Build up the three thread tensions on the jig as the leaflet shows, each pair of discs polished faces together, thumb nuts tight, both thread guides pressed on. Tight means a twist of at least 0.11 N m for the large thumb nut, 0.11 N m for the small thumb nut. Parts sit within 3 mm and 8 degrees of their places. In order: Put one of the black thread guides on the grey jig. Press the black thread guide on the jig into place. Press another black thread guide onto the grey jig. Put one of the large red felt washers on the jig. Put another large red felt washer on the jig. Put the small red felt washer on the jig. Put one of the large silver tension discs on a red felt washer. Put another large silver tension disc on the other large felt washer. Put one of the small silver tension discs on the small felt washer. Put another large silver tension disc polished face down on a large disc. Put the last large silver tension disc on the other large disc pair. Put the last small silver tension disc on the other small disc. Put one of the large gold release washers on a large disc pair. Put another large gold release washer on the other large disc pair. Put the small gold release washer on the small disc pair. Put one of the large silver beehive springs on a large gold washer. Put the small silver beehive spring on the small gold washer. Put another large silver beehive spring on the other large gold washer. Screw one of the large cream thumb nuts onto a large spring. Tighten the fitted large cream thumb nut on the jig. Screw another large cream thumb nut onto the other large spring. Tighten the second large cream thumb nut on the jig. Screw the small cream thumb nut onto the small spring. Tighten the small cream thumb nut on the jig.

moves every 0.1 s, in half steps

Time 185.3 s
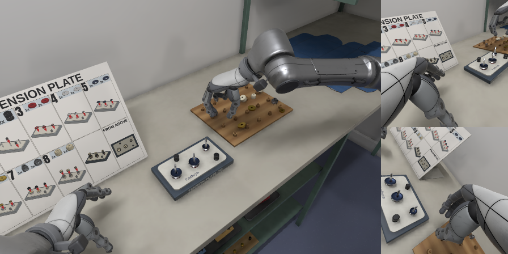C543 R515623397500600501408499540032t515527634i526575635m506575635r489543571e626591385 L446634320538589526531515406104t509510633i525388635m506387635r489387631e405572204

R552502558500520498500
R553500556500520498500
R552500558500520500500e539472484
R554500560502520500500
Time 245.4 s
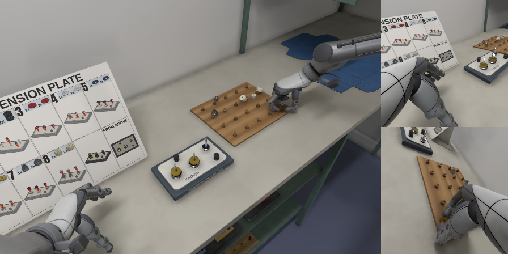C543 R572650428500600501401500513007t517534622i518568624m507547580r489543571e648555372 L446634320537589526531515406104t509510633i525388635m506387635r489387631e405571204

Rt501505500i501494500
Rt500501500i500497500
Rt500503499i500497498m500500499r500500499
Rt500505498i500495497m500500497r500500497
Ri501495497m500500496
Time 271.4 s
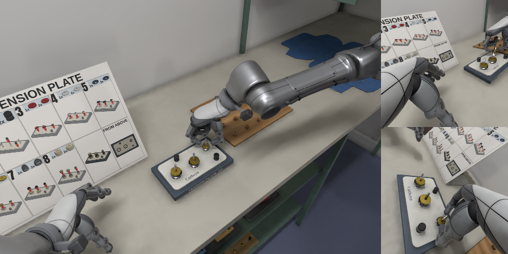C543 R503640382502600494401503514014t516529622i518572624m507547580r489543571e615579390 L445634320537589526531515406104t509510633i525388635m506387635r489387631e405571204

R502444500
R503434507500502500500
R506442528502508500500
R509460547502514500500
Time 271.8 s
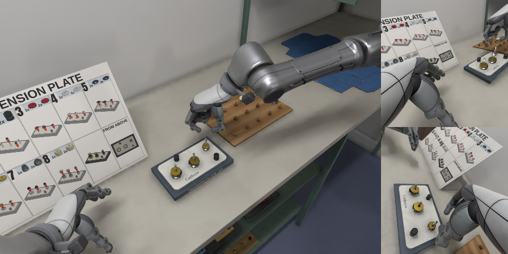C543 R503629384501600495401502517014t516529622i518572624m507547580r489543571e616571390 L445634320537589526531515406104t509510633i525388635m506387635r489387631e405571204

R513478565504520501500
R518490572504520499500
R521498575504520499500e511488496
R521500575504522501500
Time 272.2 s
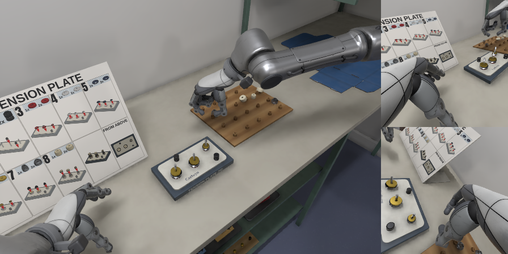C543 R506626399501600497405502530014t516529622i518572624m507547580r489543571e619568389 L446634320537589526531515406104t509510633i525388635m506387635r489387631e405571204

R521498577504522501500
R521498577506522501500
R518500572506522499500
R517504568506522499500
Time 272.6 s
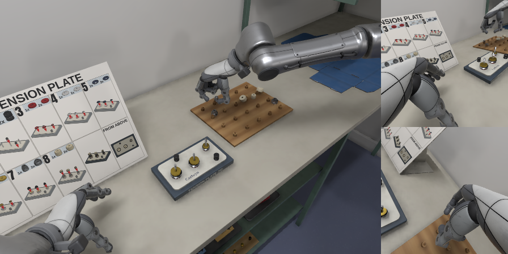C543 R510626415500600500411501545014t516529622i518572624m507547580r489543571e621568389 L446634320537589526531515406104t509510633i525388635m506387635r489387631e405571204

R513514559504514501500
R509524547
R506528534
R503522523
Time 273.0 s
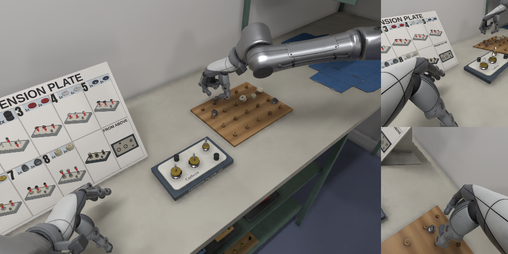C543 R512631426500600501414500550014t516529622i518572624m507547580r489543571e620571389 L446634320537589526531515406104t509510633i525388635m506387635r489387631e405571204

R502512511
hold
hold
hold
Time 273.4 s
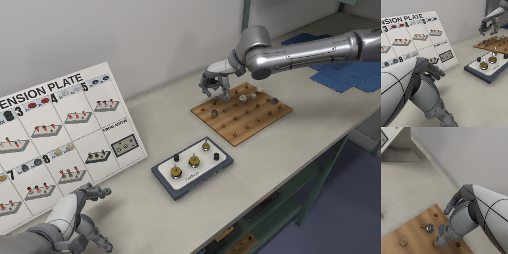C543 R512633427500600501414500550014t516529622i518572624m507547580r489543571e620572389 L446634320537589526531515406104t509510633i525388635m506387635r489387631e405571204

R500498498t500499501i500502501m500500501
Rt498493507i499510508m499501512
Rt495479512i502524512m498515537
Rt494467510i506533509m498539550
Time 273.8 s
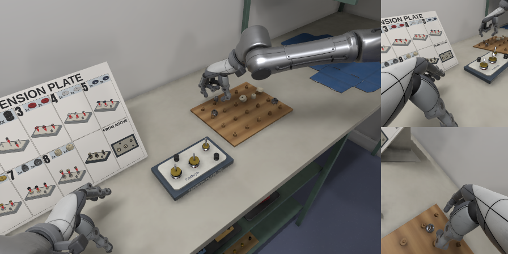C543 R512633427500600501414499550038t513517632i518591635m506552605r489543571e620572389 L446634320537589526531515406104t509510633i525388635m506387635r489387631e405571204

Rt495470505i505527503m499562541
Rt497481500i506512500m502546519
Rt499492499i504505499m502528503
Rt499496499m502511500
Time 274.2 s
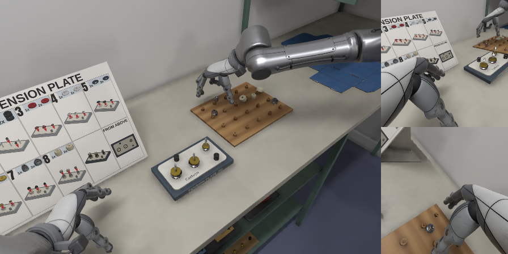C543 R512633427500600501414499550101t509491633i525611635m506607635r489543571e620572389 L446634320537589526531515406104t509510633i525388635m506387635r489387631e405571204

hold
Rt500503500i500496500m500494500
R501500496t501507501i500492501m500489500
R501504496t502510500i500489500m500489499
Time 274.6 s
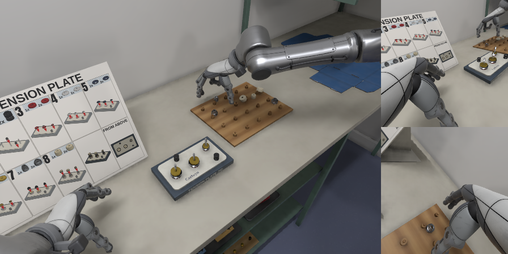C543 R512633427500600501414499550093t510495634i526606636m507603636r489543571e620572389 L446634320537589526531515406104t509510633i525388635m506387635r489387631e405571204

R501506496t502510500i500489500m500491500
R500508498t502510500i500489500m500491500
R500508498t502510500i500490500m500490500
R500508498t502511500i500489500m500489500
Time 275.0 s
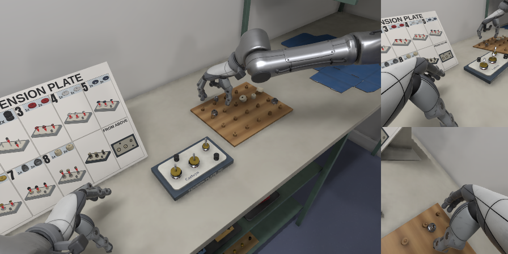C543 R512635427500600501414500550067t512508634i526591636m507591635r489543571e619573389 L446634320537589526531515406104t509510633i525388635m506387635r489387631e405571204

R500508498t502511500i500489500m500489500
R500510498t502511500i500489500m500489500
R501510496t502510500i500489500m500489500
R501510496t502509500i500495500m500495500
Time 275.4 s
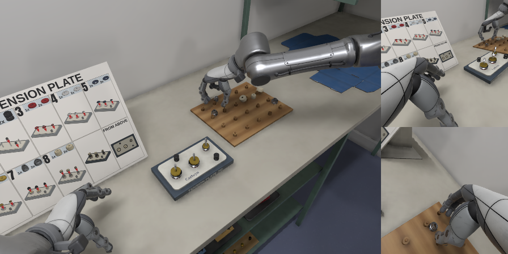C543 R512637427500600501414499550040t514521634i526578636m507577635r489543571e619574389 L446634320537589526531515406104t509510633i525388635m506387635r489387631e405571204

R500508498t501507501i500495500m500495500
R500508498t500502500
R499508498t500498500i500498500m500499500
R499506498t500501500i500499500m500499500
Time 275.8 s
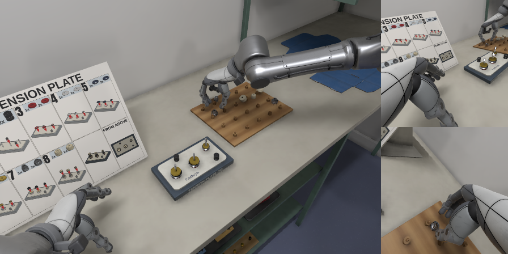C543 R512639427500600501414500550034t514524634i526575636m507575635r489543571e619575389 L446634320537589526531515406104t509510633i525388635m506387635r489387631e405571204

R500504498t500503500i500498500m500499500
Rt501508499i500496499m500496499r500500498
R501498496t500502500i500500499m501500500r500500501
Ri500501500m500501500r500500501
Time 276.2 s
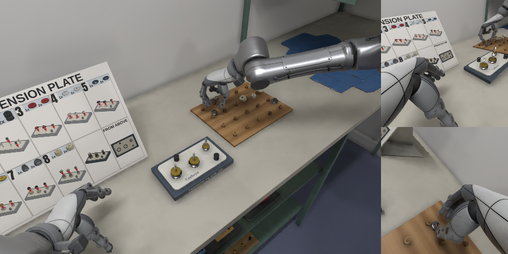C543 R512640427500600501414500550027t515529634i526572635m507573635r489543571e619576389 L446634320537589526531515406104t509510633i525388635m506387635r489387631e405571204

R500498498
hold
R500500498t500499500
R502506499
R502512499
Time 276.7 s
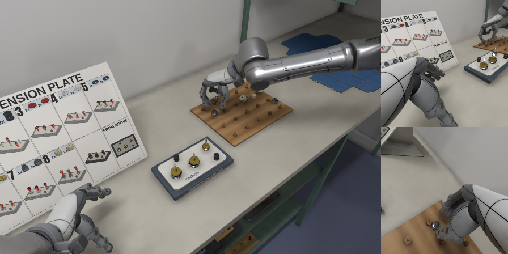C543 R512641427500600501414500550031t515527634i526574635m507574635r489543571e619576389 L446634320537589526531515406104t509510633i525388635m506387635r489387631e405571204

R503520497
R503522497
R502522499
R500516498
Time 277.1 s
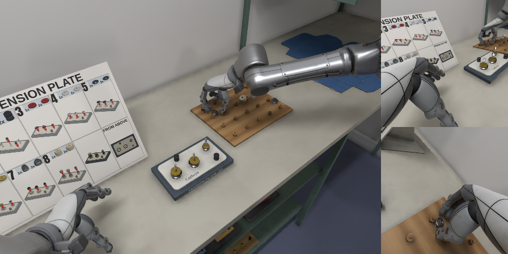C543 R512646427500600501414500550031t515527634i526574635m507574635r489543571e619579389 L446634320537589526531515406104t509510633i525388635m506387635r489387631e405571204

R500512498
R500506498
hold
hold
R501498496
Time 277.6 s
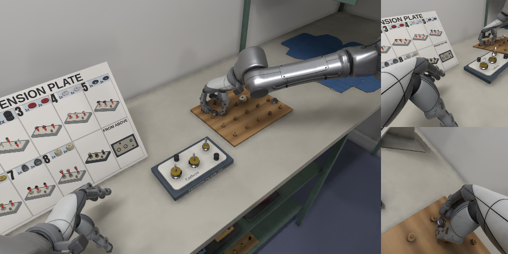C543 R512647427500600501414499550031t515527634i526574635m507574635r489543571e618580389 L446634320537589526531515406104t509510633i525388635m506387635r489387631e405571204

R503498495t500502500i500498500m500498500
Rt501505500i500495500m500495500
hold
Rt501504500i500495500m500495500
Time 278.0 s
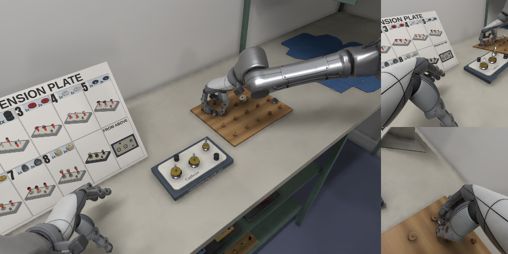C543 R512647426500600501414499550023t515531634i526570635m507570635r489543571e619580389 L446634320537589526531515406104t509510633i525388635m506387635r489387631e405571204

Rt501504500i500495500m500495500
Ri500495500m500495500
Rt500499500i500494500m500495500
Rt500502499i500498499m500499499
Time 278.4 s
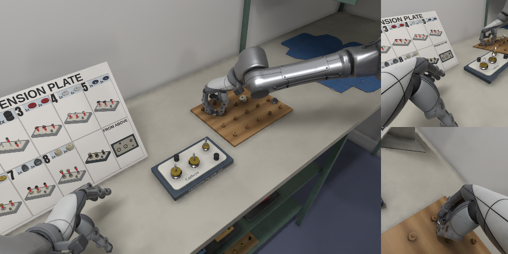C543 R512647426500600501414499550018t515531635i526565636m507565636r489543571e619580389 L446634320537589526531515406104t509510633i525388635m506387635r489387631e405571204

Rt501507498i499498499m500499499r500500497
hold
Rt501508498m500498499r500500497
Rt501506499i500497499r500500497
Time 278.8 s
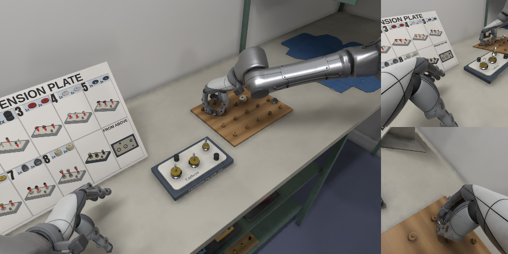C543 R512647427500600501414499550016t516533634i525566636m507566635r489543568e619580389 L446634320537589526531515406104t509510633i525388635m506387635r489387631e405571204

Rr500500497
Rt500506499r500500497
hold
Rr500501498
hold
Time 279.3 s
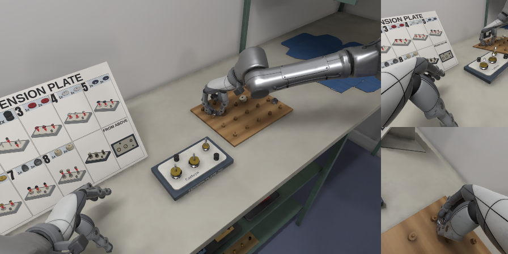C543 R512647427500600501414499550016t516533634i526566635m507566635r489544564e619580389 L446634320537589526531515406104t509510633i525388635m506387635r489387631e405571204

hold
R501492496
R501486496
R502482499e495486503
R502482499
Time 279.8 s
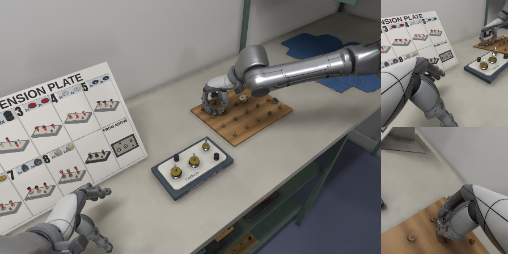C543 R512645426500600501414499550016t516533634i526566635m507566635r489544564e619578389 L446634320537589526531515406104t509510633i525388635m506387635r489387631e405571204

R502480499
R503480497
R503484497
hold
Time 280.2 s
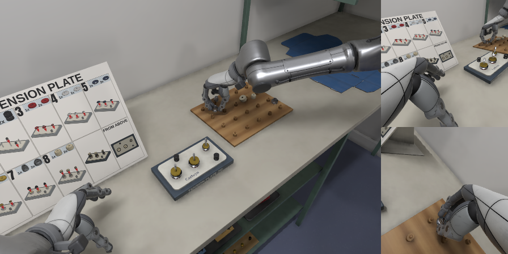C543 R513642426500600501414499550016t516533634i526566635m507566635r489544564e620576389 L446634320537589526531515406104t509510633i525388635m506387635r489387631e405571204

hold
hold
R500482498
R500464498
R499442498
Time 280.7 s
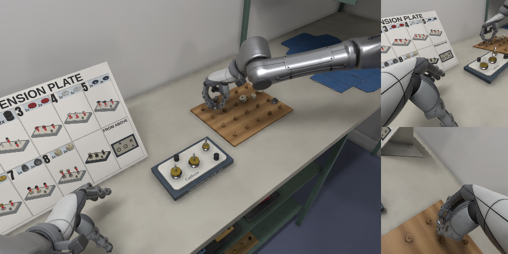C543 R513639426500600501414499550016t516533634i526566635m507566635r489544564e620574389 L446634320537589526531515406104t509510633i525388635m506387635r489387631e405571204

R497430495
R493428484
R489436469500498500500
R480458452500494500500
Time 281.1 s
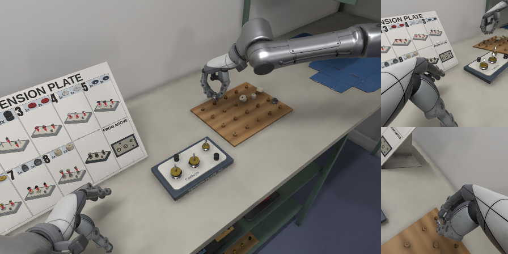C543 R511625423500600501413499550016t516533634i526566635m507566635r489544564e620568389 L446634320537589526531515406104t509510633i525388635m506387635r489387631e405571204

R474478438500492498500
R470492429499490498500
R469498425498490500500e477504509
R469500425500490500500
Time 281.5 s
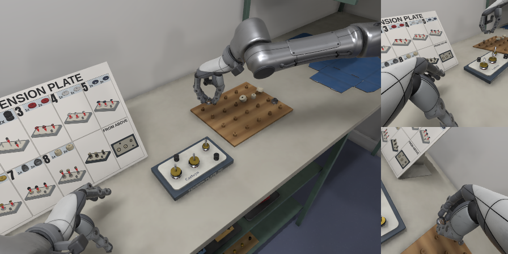C543 R505623410501600501410500544016t516533634i526566635m507566635r489544564e617568390 L445634320537589526531515406104t509510633i525388635m506387635r489387631e405571204

R470498425500490500500
R470500425498490500500
R470498425500492502500
R470498427500492500500
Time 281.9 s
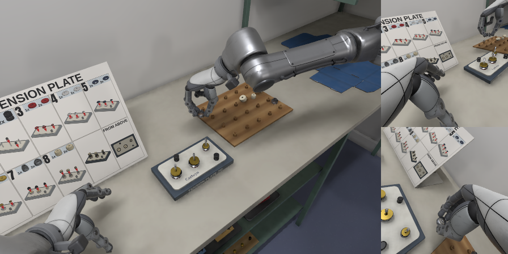C543 R499623395500600501408500539016t516533634i526566635m507566635r489544564e612571392 L445634320537589526531515406104t509510633i525388635m506387635r489387631e405571204

R470496429500490500500
R466496426498490500500
R465498424498490500500
R467500424500490500500e447514508
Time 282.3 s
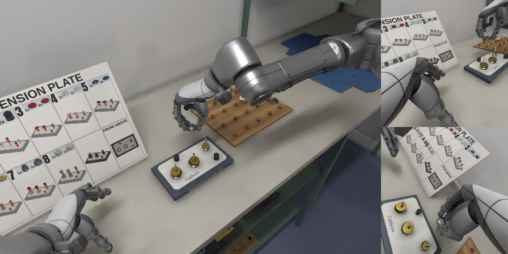C543 R491622380501600501405500532016t516534634i526566635m507566635r489544564e603574394 L445634320537589526531515406104t509510633i525388635m506387635r489387631e405571204

R468500425500490502500
R470500429500492502500
R471500431500492500500
R474504438500492500500
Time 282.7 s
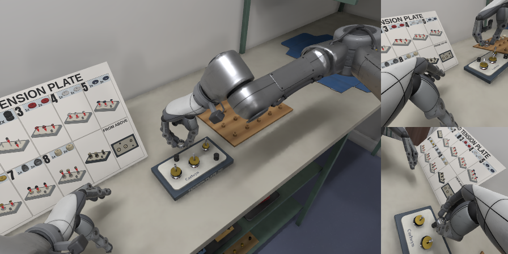C543 R485623365500600501404500526016t516534634i526566635m507566635r489544564e592578394 L445634320537589526531515406104t509510633i525388635m506387635r489387631e405571204

R478508447500492500500
R485516466
R495522485
R501522496
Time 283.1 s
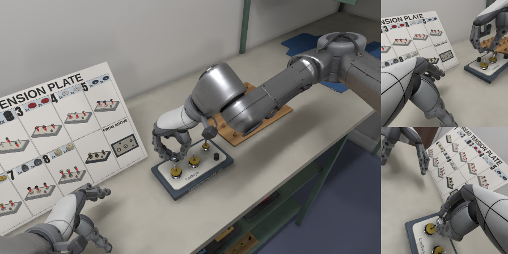C543 R481626358500600501403500523016t516534634i526566635m507566635r489544564e585582394 L445634320538589526531515406104t509510633i525388635m506387635r489387631e405571204

R502516499
R502512499
R500510498
R502508499
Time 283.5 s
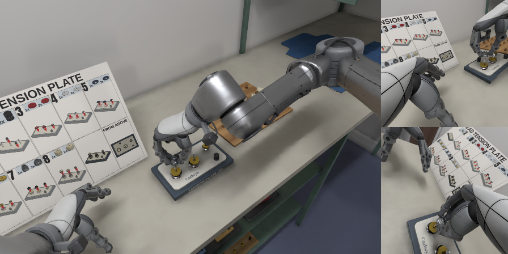C543 R481629357500600501403500523016t516534634i526566635m507566635r489544564e585584394 L445634320537589526531515406104t509510633i525388635m506387635r489387631e405571204

R502506499
R502504499i499496499r500501500
hold
hold
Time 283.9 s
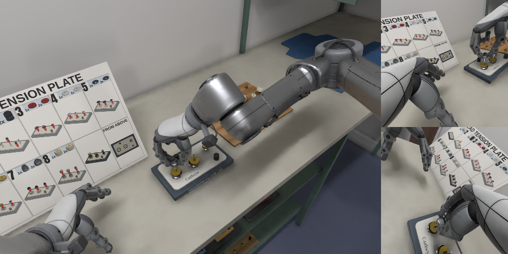C543 R481630357500600501403500523016t516534634i526566636m507566635r489545564e585585394 L445634320537589526531515406104t509510633i525388635m506387635r489387631e405571204

hold
R504500501
hold
R504504501
R504506501
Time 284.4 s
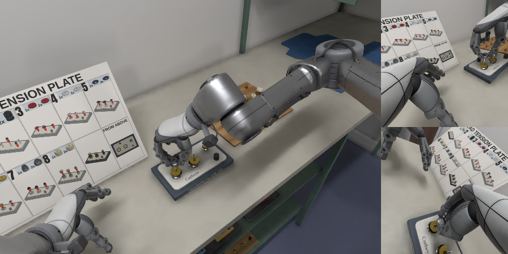C543 R481631358500600501403500523016t516533634i526566636m507566635r489545564e586586394 L445634320537589526531515406104t509510633i525388635m506387635r489387631e405571204

R504508501
R502508500
R502508500
R502508500
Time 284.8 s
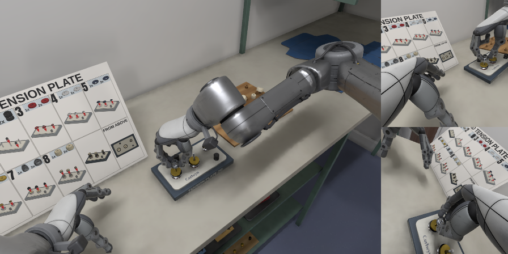C543 R481632358500600501403500523016t516533634i526566636m507566635r489545564e586587393 L445634320537589526531515406104t509510633i525388635m506387635r489387631e405571204

R502508499
R502506499
R502504499
R502502499
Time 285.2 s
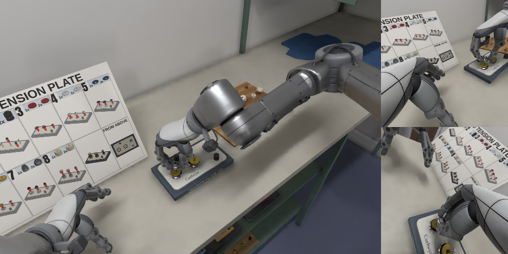C543 R481634358500600501403500523016t516534634i526566636m507566635r489545564e586588393 L445634320538589526531515406104t509510633i525388635m506387635r489387631e405571204

hold
hold
R502502499
R502504499
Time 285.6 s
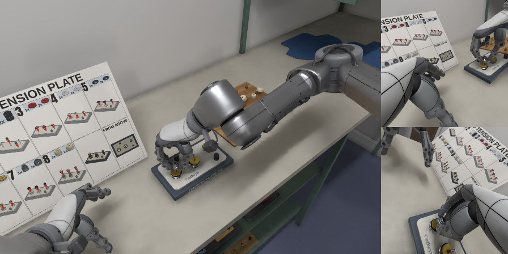C543 R481634358500600501403500523016t516534634i526566636m507566635r489545564e586588393 L445634320537589526531515406104t509510633i525388635m506387635r489387631e405571204

R500506498e496500501
R500510498
R500508500
R502506499
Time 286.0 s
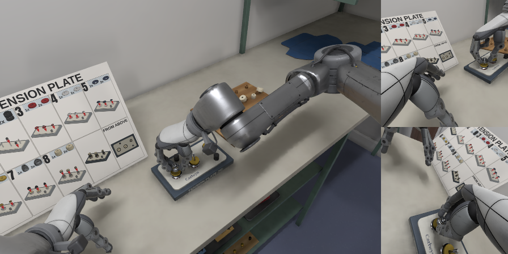C543 R481636358500600501403500523016t516533634i526566636m507566635r489545564e586589393 L445634320538589526531515406104t509510633i525388635m506387635r489387631e405571204

R502506499m500499500
R502504499
hold
hold
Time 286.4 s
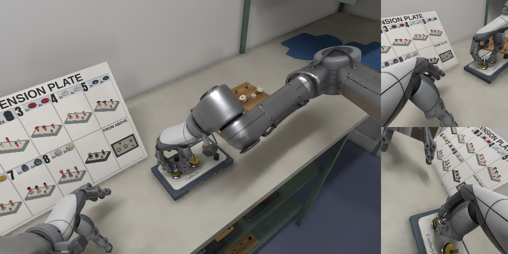C543 R481637358500600501403500523016t516534634i526566636m507566635r489545564e586590393 L445634320537589526531515406104t509510633i525388635m506387635r489387631e405571204

hold
Rt500503499i499498499m500499500
Rt500499500i500499500m500499500
Ri500501500m500501500
hold
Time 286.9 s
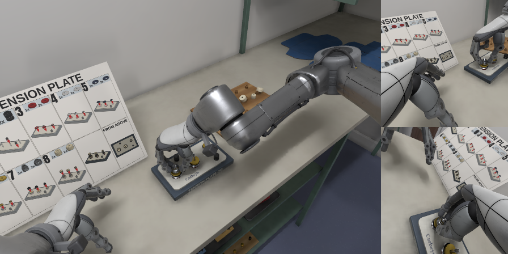C543 R481637358500600501403500523018t516532634i526566636m507566636r489545564e586590393 L445634320537589526531515406104t509510633i525388635m506387635r489387631e405571204

Rt500499500i500502500m500502500
Rm500502500
Rt499495500i500505500m500505500
Ri500506500m500506500r500499504
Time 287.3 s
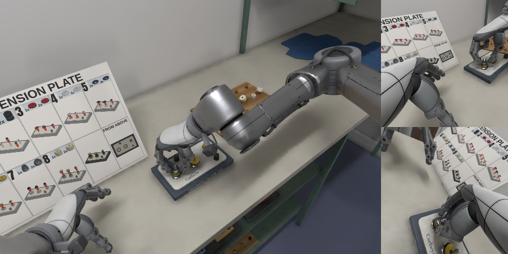C543 R481637358500600501403500523022t515531634i526569636m507569635r489545564e586590393 L445634320538589526531515406104t509510633i525388635m506387635r489387631e405571204

Rr500499505
Rr500499505
Rr500499504
hold
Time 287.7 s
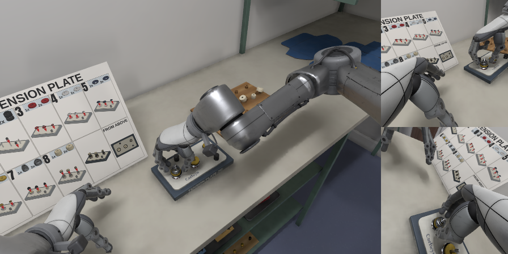C543 R481637358500600501403500523031t515527634i526574636m507574636r490544570e586590393 L445634320538589526531515406104t509510633i525388635m506387635r489387631e405571204

hold
hold
R502482499
R502462500
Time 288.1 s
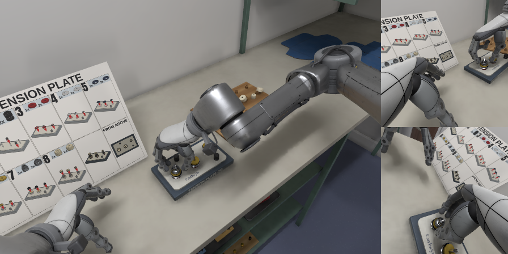C543 R481636358500600501403500523031t515527634i526574636m507574636r490543571e586589393 L445634320538589526531515406104t509510633i525388635m506387635r489387631e405571204

R505440505
R509432514
R518446537500504500500
R525470559500510500500t500502500i500497500m500498500
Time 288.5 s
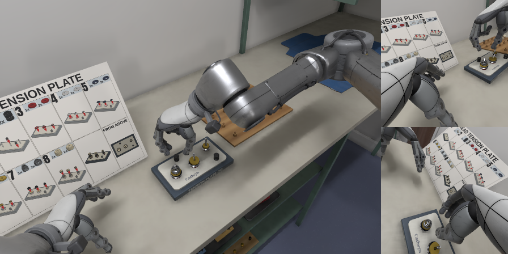C543 R483625361500600501403500524031t515527634i526574636m507574636r490543571e589580394 L445634320538589526531515406104t509510633i525388635m506387635r489387631e405571204

R530488573500512500500t500503499i499497499m500498499
R532494575500510500500t501507499i499496499m500497499r500500498e552476498
R532496573500510500500t499500500i500499500m500499500r500500501
R532496573500510500500t500503500i500498500m500498500r500500499
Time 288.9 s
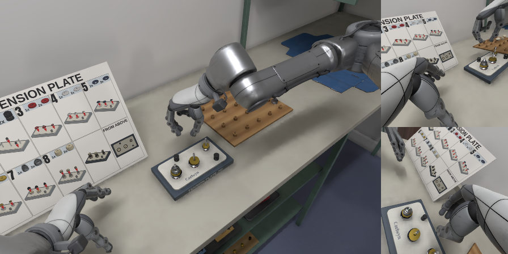C543 R490623379500600501405500532024t515531634i525571635m507571635r490543571e599575394 L445634320537589526531515406104t509510633i525388635m506387635r489387631e405571204

R532498575500510500500t500503500i500498500r500501498
R531498579500510500500t500499500i500501500m500500501r500500501
R531500579502512500500m500501500
R531502575502512500500
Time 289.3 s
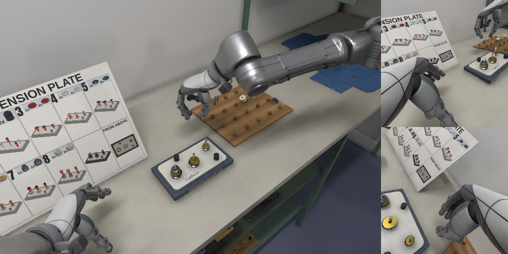C543 R496623395500600501408500539024t515530634i526571635m507571635r490543571e608572393 L445634320538589526531515406104t509510633i525388635m506387635r489387631e405571204

R531500575500510500500
R532496575500510500500
R530494575502510500500
R529496577502510500500
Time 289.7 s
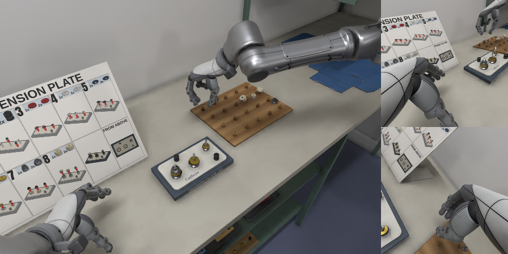C543 R502623411500600501411500546025t515530634i526571635m507571635r490543572e614570391 L446634320537589526531515406104t509510633i525388635m506387635r489387631e405571204

R530498575500510500500e511488498
R531498577500510500500
R531498577502510500500
R529500577502510500500
